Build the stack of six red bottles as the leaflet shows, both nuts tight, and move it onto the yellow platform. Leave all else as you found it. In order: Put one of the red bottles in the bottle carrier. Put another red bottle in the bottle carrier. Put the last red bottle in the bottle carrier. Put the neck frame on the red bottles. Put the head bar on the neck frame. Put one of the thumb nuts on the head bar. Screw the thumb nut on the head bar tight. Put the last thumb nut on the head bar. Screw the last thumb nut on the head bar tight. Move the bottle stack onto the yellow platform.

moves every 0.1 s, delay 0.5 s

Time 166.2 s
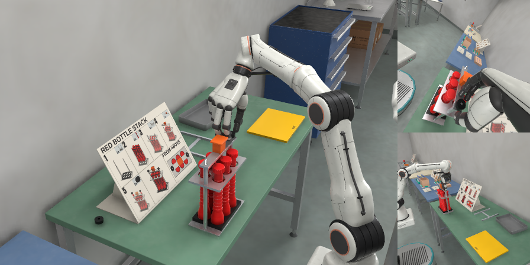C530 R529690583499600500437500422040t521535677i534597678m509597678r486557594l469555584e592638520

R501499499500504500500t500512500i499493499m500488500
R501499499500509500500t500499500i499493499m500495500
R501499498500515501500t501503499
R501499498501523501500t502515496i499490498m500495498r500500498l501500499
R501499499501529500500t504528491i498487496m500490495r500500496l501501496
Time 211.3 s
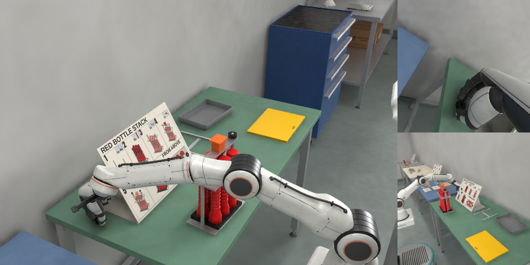C530 R413758550509599513438495578020t521544676i534585678m508585678r486558586l470557578e532677498

hold
hold
hold
hold
R501492500500499500500
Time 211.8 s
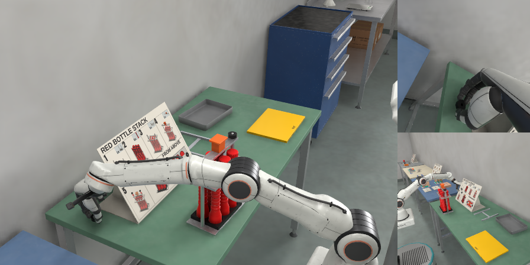C530 R411753548509599513438495578020t521543676i534585678m509585678r486559581l470559573e531679497

R501483498500496500500
R501468497500491501500t501522493i498489496m500489495
R502457496500487501500t501521494i498490497
R506449496500483500500t501524493i497488496m500488495l501500500
R512449497499480500500t502527491i497487495m499487494
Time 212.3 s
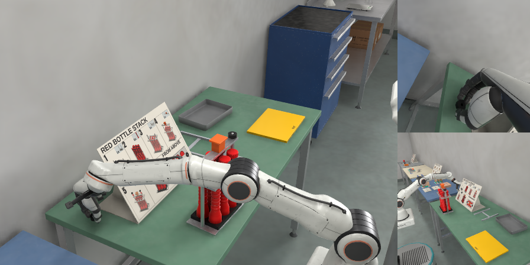C530 R410752548509599513438495578020t521543676i534585678m509585678r486561580l469560572e531679497

R519450499499478500500t502530490i497485495m499485494
R525452501499476501500t503530490
R532455501499474501500i497486495
R537460501498474500500
R540468499498474500500
